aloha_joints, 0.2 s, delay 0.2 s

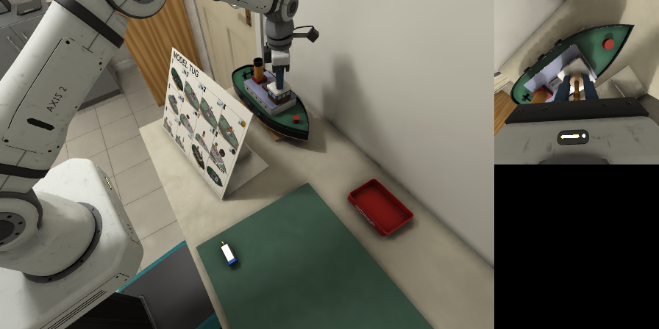R joints -8 56 65 0 58 -134, 741 101 181, 0 0 -100, -61 -79 0, 25. Torso joints 604. Base. Camera 307 -386 675, 28 50 -82, 79 -60 -10
[-0.147, 0.980, 1.142, 0.003, 1.018, -2.335, 0.22, 0.604, 0.000, 0.000, 0.000]

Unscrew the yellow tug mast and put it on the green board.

[-0.147, 0.978, 1.140, 0.004, 1.023, -2.591, 0.15, 0.604, 0.000, 0.000, 0.000]
